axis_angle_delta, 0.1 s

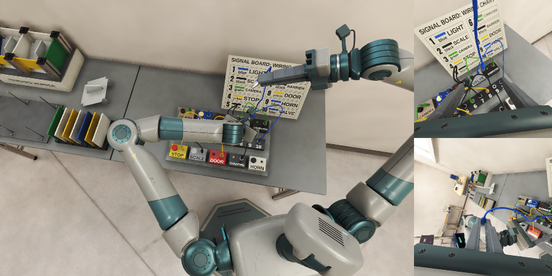R 491 -23 610, 31 81 -50, 0 -53 -85, 12. L 511 -33 255, 40 -41 -82, -71 -70 0, 100. Base. Camera 152 202 1157, 34 -6 -94, -19 -98 0

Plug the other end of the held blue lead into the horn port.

right position: 0.0 0.0 0.0; gripper: 0.0
left position: 0.0 0.0 0.0
base: 0.0 0.0 0.0
